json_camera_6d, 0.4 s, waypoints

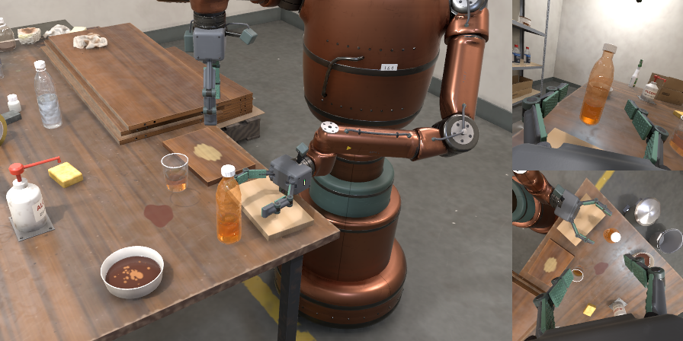R -94 -139 1173, -2 83 56, 0 56 -83, 112. L -26 66 1269, -73 37 -57, -68 -42 60, 123. Camera 857, 2 -83 -56
{"right": {"position": [-0.094, -0.139, 1.173], "rotation": [1.000, 0.015, 0.006, -0.004, 0.559, -0.829], "gripper": 0.112}, "left": {"position": [-0.026, 0.066, 1.269], "rotation": [0.014, -0.828, -0.560, -0.680, -0.419, 0.602], "gripper": 0.123}}

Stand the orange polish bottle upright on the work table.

{"right": {"position": [-0.094, -0.139, 1.173], "rotation": [1.000, 0.016, 0.006, -0.004, 0.558, -0.830], "gripper": 0.112}, "left": {"position": [0.013, 0.032, 1.290], "rotation": [0.016, -0.832, -0.555, -0.680, -0.416, 0.604], "gripper": 0.136}}
